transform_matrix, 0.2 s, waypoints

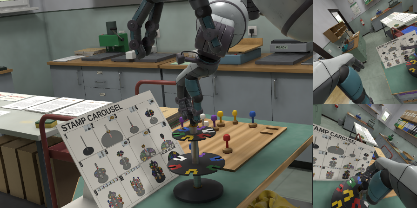R 613 243 245, 0 0 -100, 69 -72 0, 25, tips 21 34 153, 34 79 155, 9 80 155. L 511 605 489, 0 0 -100, -100 0 0, 119, tips 21 14 152, 30 -130 154, 6 -130 154. Base. Camera 241 1377 590, 38 -89 -25, -93 -37 -10
right matrix: 0.720 0.694 0.003 0.613 0.694 -0.720 0.001 0.243 0.002 0.001 -1.000 0.245; gripper: 0.025; thumb: 0.021 0.034 0.153; index: 0.034 0.079 0.155; middle: 0.009 0.080 0.155
left matrix: -0.001 -1.000 -0.003 0.511 -1.000 0.001 0.000 0.605 0.000 0.003 -1.000 0.489; gripper: 0.119; thumb: 0.021 0.014 0.152; index: 0.030 -0.130 0.154; middle: 0.006 -0.130 0.154
base: 0.000 0.000 0.000

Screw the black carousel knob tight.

right matrix: 0.737 0.676 0.005 0.612 0.676 -0.737 0.004 0.243 0.006 0.000 -1.000 0.244; gripper: 0.026; thumb: 0.022 0.034 0.153; index: 0.034 0.080 0.155; middle: 0.009 0.081 0.154
